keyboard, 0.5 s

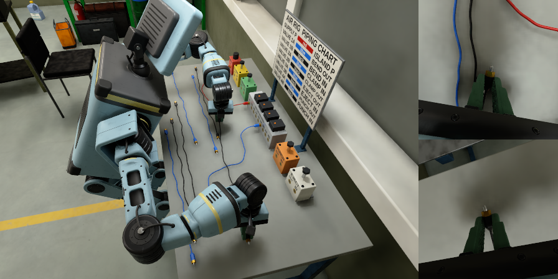R 128 818 322, 4 97 -26, -99 0 -14, 14. L 52 825 890, -1 97 26, 100 0 4, 14. Base. Camera 861, 0 74 67, 100 0 0

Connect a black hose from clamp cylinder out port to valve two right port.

R> d9 r68 w69 q16 x14 L> d6 r67 w37 e13 x14
